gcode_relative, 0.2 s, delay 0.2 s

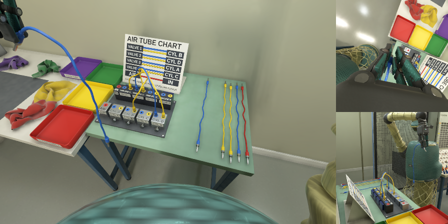R 458 339 1325, 3 26 -96, 99 -13 0, 12. Camera 128 2 1452, 65 1 -76, 2 -100 0

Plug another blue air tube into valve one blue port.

G91 G1 X0.7 Y6.5 Z-29.0 A-3.4 B0.5 C-0.2 S0.0
